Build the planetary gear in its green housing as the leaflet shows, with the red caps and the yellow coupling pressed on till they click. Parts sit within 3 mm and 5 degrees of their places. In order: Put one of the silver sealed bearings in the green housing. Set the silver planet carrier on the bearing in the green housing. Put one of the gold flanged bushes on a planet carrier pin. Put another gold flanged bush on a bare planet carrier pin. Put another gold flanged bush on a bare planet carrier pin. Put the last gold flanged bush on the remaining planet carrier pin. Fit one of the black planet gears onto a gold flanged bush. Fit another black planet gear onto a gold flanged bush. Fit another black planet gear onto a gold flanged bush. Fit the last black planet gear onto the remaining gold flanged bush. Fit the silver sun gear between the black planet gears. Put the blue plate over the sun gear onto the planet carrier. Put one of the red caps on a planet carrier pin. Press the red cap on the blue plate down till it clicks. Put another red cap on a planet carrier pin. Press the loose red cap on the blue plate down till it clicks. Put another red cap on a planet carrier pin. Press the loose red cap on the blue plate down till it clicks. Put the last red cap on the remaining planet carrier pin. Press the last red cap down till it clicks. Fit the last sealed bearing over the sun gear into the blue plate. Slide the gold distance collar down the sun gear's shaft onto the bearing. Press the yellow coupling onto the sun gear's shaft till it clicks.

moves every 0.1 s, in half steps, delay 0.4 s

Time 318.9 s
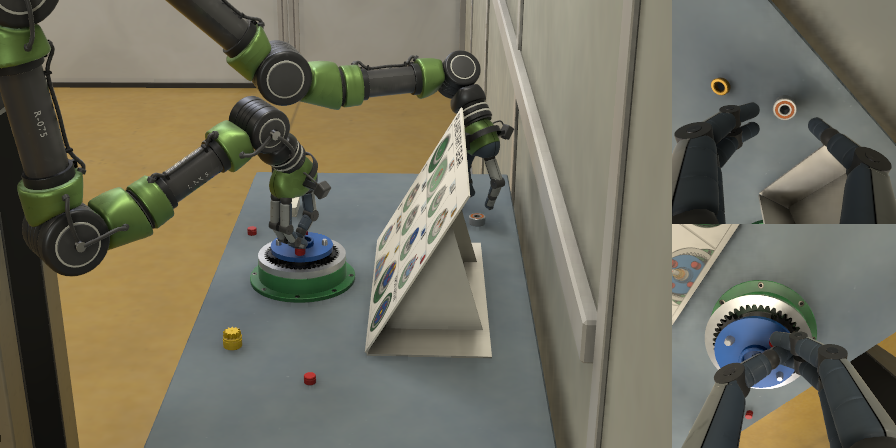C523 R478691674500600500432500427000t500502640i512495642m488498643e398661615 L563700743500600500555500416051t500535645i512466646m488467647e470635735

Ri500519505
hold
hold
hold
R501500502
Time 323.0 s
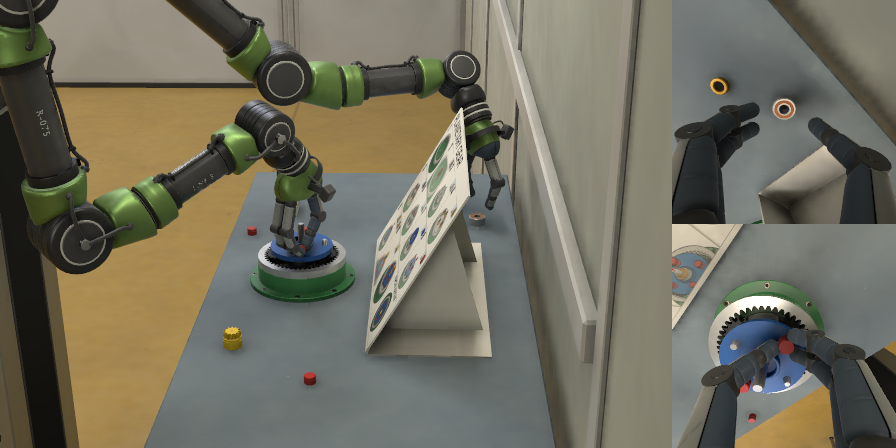C523 R480694675500600500432500427009t500487645i512513647m488513646e399660616 L563700743500600500554500416051t500535645i512466646m488467647e470635735

hold
hold
R499496498t500505498i500497499m500497499
Rt500502500i500499500m500499500
Rt500499500i500501500m500501500
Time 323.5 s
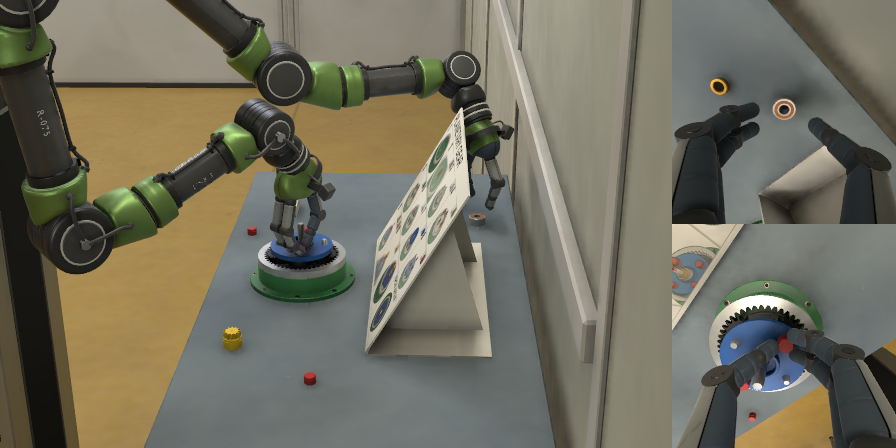C523 R480693675500600500432500427008t500486646i512512647m488512647e399660616 L563700743500600500555500416051t500535645i512466646m488467647e470635735

Rt500497500i500502500m500502500
Rt500496500i500504500m500503500
Rt500495500i500505500m500504500
Ri500504500
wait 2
Rt500500499m500501499
hold
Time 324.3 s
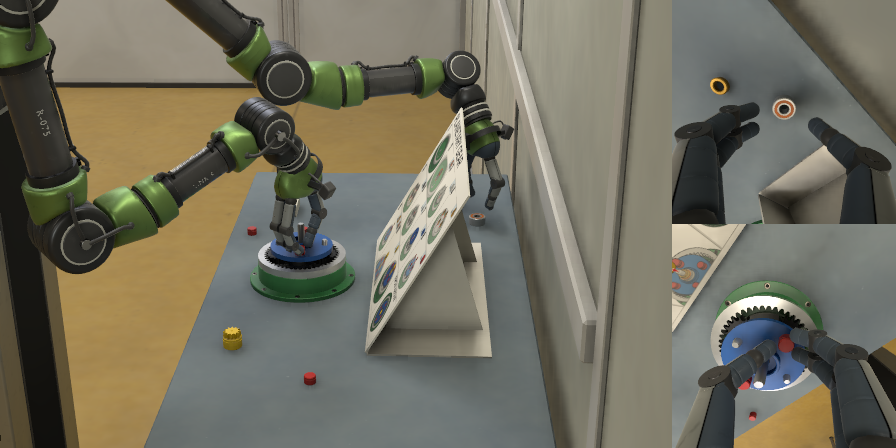C523 R480693675500600500432500427017t500482646i512516647m488516647e399660616 L563700743500600500554500416051t500535645i512466646m488467647e470635735

Rt500501500
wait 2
R497490499
R497482497
R497474492
R499472485t500499500
R500476477500498500500
R499484468500496500500i500501500
R500492464
